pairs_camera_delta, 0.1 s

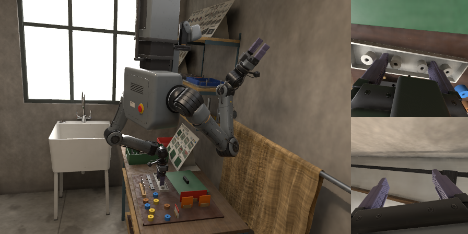R 406 -340 1230, 54 -73 -43, 0 -50 86, 94. L -104 437 1813, -8 97 25, 26 26 -93, 90. Base. Camera 914, 8 -96 -25

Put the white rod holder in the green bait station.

R: position x=+0 y=+0 z=+0 | L: position x=-1 y=+0 z=+0 grip=-40 | base forward=+0 left=+0 turn_left=+0.0
